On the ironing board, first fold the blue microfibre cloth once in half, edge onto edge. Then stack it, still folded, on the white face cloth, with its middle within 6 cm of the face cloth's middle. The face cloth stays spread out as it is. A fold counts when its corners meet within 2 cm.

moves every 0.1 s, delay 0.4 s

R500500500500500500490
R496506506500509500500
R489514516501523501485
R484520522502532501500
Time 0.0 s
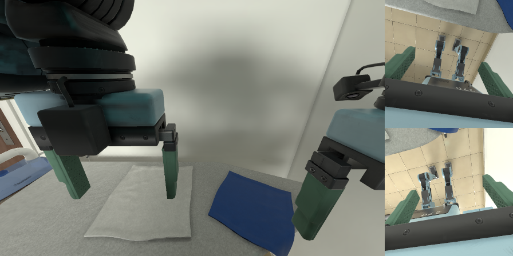C522 R547536272500600500600500501110e617514268 L480534281500600500600500501110e410510279

R483521523502534501490e491497506
R484521522502534501500e491496505
R484521522502534501490e489497507
R484521523502535501500e488498508
R483520523502535501490e486498509
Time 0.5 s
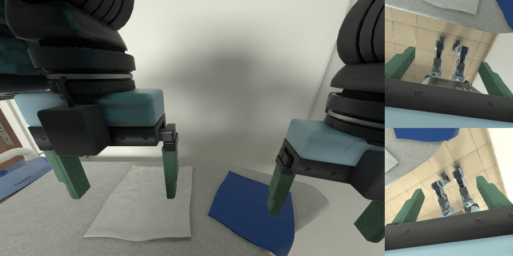C522 R542542279500600501594501466084e615514270 L480534281500600500600500501110e410510279

R483520522502534501500e485499510
R484521522502534502491e486499509
R484521523502534502500
R483521523502534501490
R483521522502534501500
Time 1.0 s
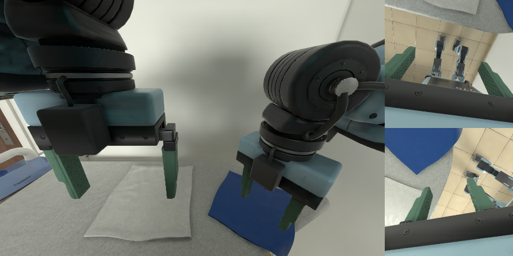C522 R531555293501600505547504412061e607512275 L480534281499600500600501501110e410510279

R484521522502534501490
R484521523502534501500e478500510
R484520523502534501500e477499509
R488514516502525501500
R495507506501511500500
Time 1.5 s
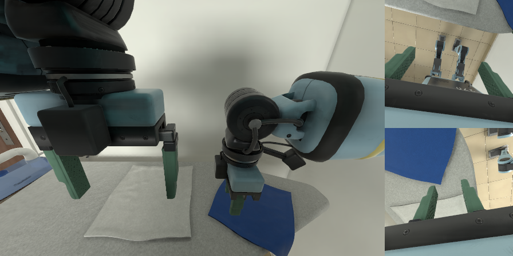C522 R522567305503600507483507402032e596513282 L480534281499600500600501501110e410510279

hold
hold
R500501500
R504511498
R508522496
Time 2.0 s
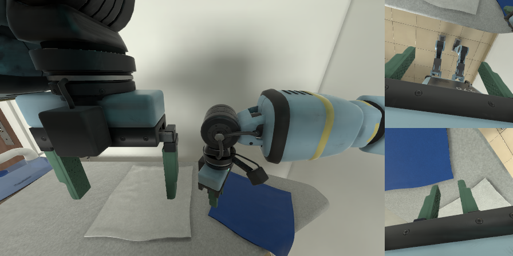C522 R517573312505600507449509415032e589514285 L480534282499600500600501501110e410510279

R510527495
R510527495
R505530497
R501532499
R500525499e498510504
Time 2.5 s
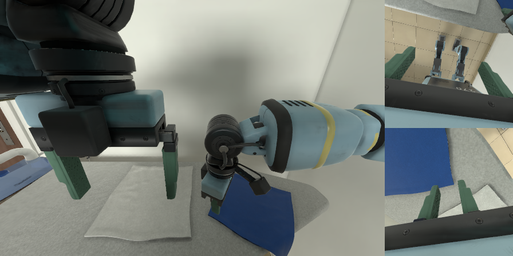C522 R520581311505600508449509414032e592517285 L480534282500600500600500501110e410510279

R500515500e500503501
R500507500
R500504500
hold
hold
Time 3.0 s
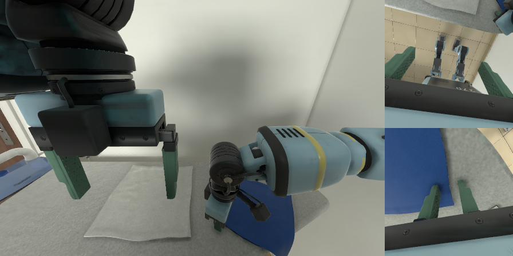C522 R522594310505600508449509414032e592523287 L480534281500600500600500501110e410510279

R501503502500500500490
R502503504500500500479
R504502506500500500500
R503501504500500500494
R503500505500500500495
R503500504
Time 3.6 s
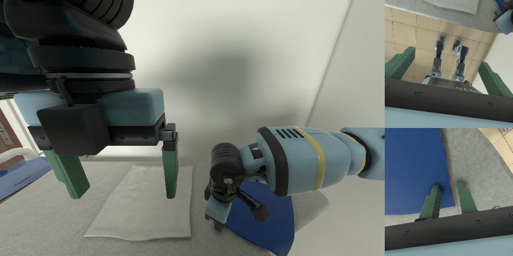C522 R522594311505600508449509414016e593523287 L480534281500600500600500501110e410510279

R503500503
R502497503
R502486504
R503475507499500501500
R507472512
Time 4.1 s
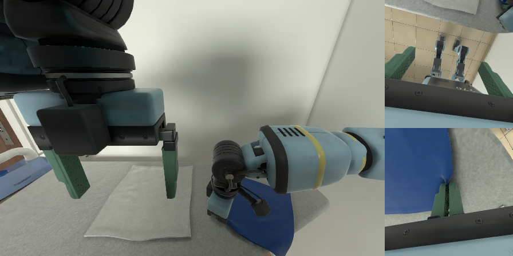C522 R523594313504600508449509414004e594523287 L480534281500600500600500501110e410510279

R510474518498500500500
R513477524
R515482528499500501500
R518487531499500501500
R518492531
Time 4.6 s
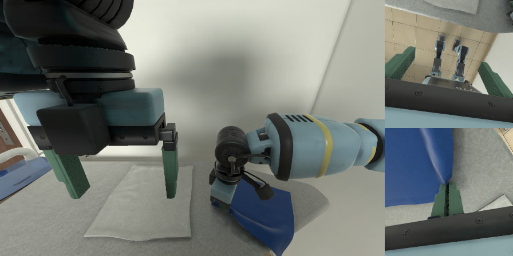C522 R526584317504600506449507414003e596520285 L480534281500600500600500501110e410510279

R511496520499500500500
hold
hold
hold
hold
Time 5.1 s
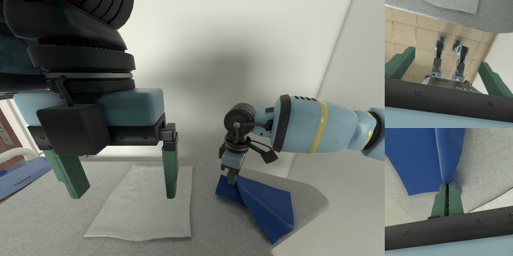C522 R533576331502600504449505414003e596521285 L480534281499600500600501501110e410510279

hold
hold
R508502513e498500501
R515504527499500501500
R517508531
R516513528499500500500
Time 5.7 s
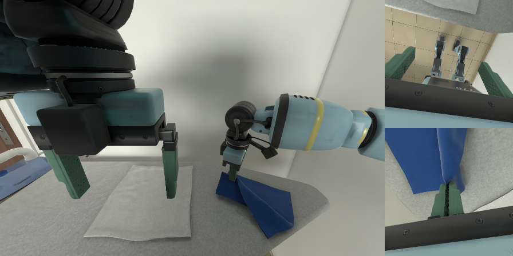C522 R534576333502600503449504414003e596521285 L480534281500600500600500501110e410510279

R514517524499500500500
R511521519499500501500
R508524514499500501500
R505523508499500500529
R502513504500500500500
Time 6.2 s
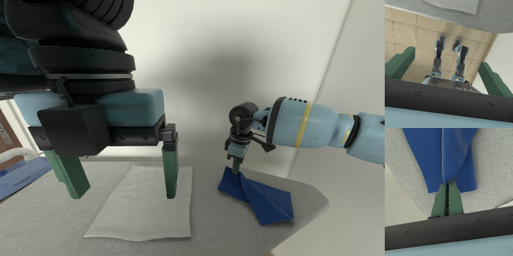C522 R542580347501600502449502414003e592526288 L480534281499600500600501501110e410510279

R500501501
hold
hold
hold
hold
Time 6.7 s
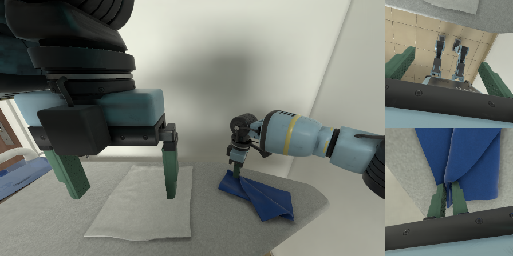C522 R545590352500600500449500414019e591532290 L480534281499600500600501501110e410510279

hold
R501489502
R502477502
R501468493
R501467480
R502477468501502500500e524481485
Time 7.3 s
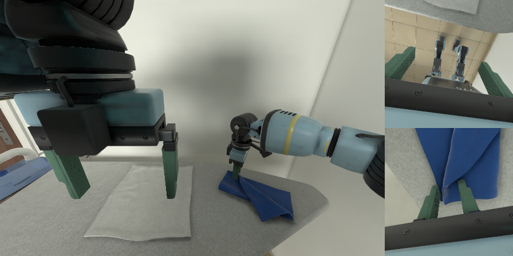C522 R545589352500600500449500414032e591531290 L480534281500600500600500501110e410510279

R504491459502504499500e531484481
R505497455502505498500
R505498455501505499500
R504497456501505499500
R504497456502505498500
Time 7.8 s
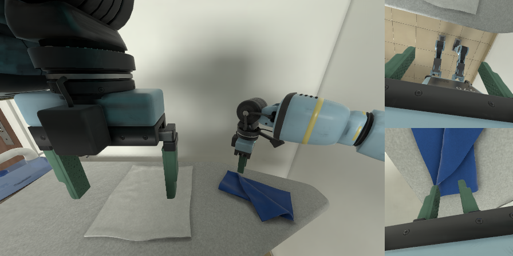C522 R546574340501600502447503415032e600522283 L480534281500600500600500501110e410510279

R505498455502505498500e520492481
R505498458501505499500e517492482
R503498474
R501500492500501500500
hold
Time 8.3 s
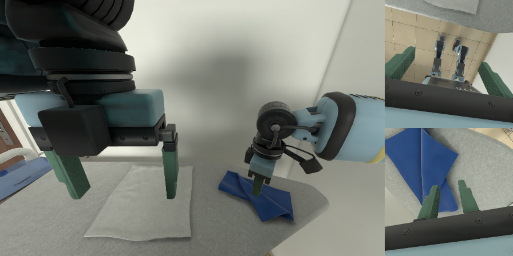C522 R549573315505600507439508421032e614518273 L480534281500600500600500501110e410510279

hold
R505522504499495500500
R509543508500492500500
R507546507500494500500
R503537503e501515505
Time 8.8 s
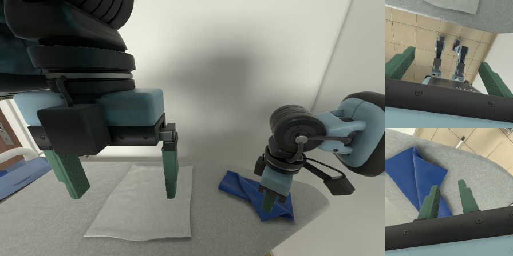C522 R550573309505600507437509423032e617517270 L480534281500600500600500501110e410510279

R500525500e500507503
R499514499500500500489
R501507501
R503502503500500500482
R503500504
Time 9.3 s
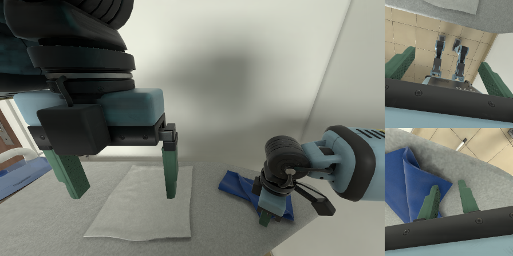C522 R553592311505600507444509418032e619525272 L480534281500600500600500501110e410510279

R503501504500500500495
R503501505500500500495
R503500504
R503500503
R502497503500501500500
